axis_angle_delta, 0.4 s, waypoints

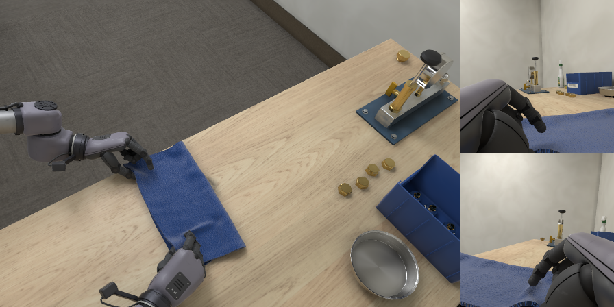R 512 -129 26, 40 61 -68, 86 0 51, 15, tips 15 26 124, 22 68 125, 5 44 73, -11 40 64, -27 38 59. L 513 85 27, 43 -64 -64, -86 -7 -51, 14, tips 16 -26 124, 22 -68 126, 5 -43 72, -11 -41 65, -27 -38 59. Base. Camera 403 -369 757, 37 44 -82, 85 -52 10

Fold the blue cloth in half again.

right position: -1.8 0.0 0.4; rotation: 0.59 0.65 -0.48 0.1; gripper: 1.7; thumb: 0.0 -0.2 0.0; index: 0.0 0.0 0.0; middle: 0.0 0.0 0.1; ring: 0.0 0.0 0.2; little: 0.0 -0.1 0.1
left position: -1.8 0.1 0.5; rotation: -0.64 0.65 0.41 0.1; gripper: 1.6; thumb: 0.0 0.2 0.0; index: 0.0 0.0 0.0; middle: 0.0 0.0 0.1; ring: 0.0 0.1 0.1; little: 0.0 0.0 0.0
base: 0.0 0.0 0.0
